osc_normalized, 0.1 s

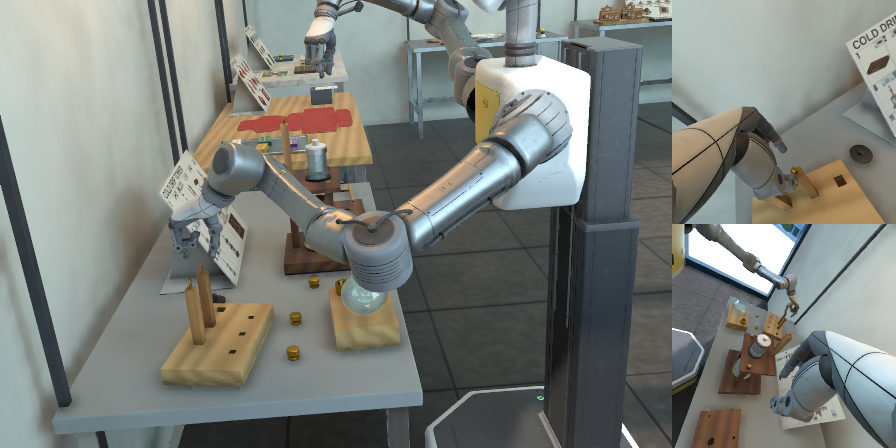R 462 -479 464, 0 0 -100, 45 89 0, 18, tips 15 27 134, 17 75 135, 7 47 80, -11 44 71. L 748 144 207, 2 -17 -98, -99 11 -4, 21, tips 14 -24 134, 16 -77 135, 7 -47 79, -11 -44 71. Base. Camera 456 1425 727, 1 -94 -35, -100 2 -7

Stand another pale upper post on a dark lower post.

[0.000, 0.000, 0.000, 0.000, 0.000, 0.000, 0.65, 0.000, 0.000, 0.000, 0.000, 0.000, 0.000, 0.000, 0.000, 0.000, 0.000, 0.000, 0.000, 0.001, -0.001, -0.059, 0.000, 0.000, 0.000, 0.59, 0.000, 0.000, 0.000, 0.000, 0.000, 0.000, 0.000, 0.000, 0.000, 0.000, 0.000, 0.000, 0.000, 0.000, 0.000]
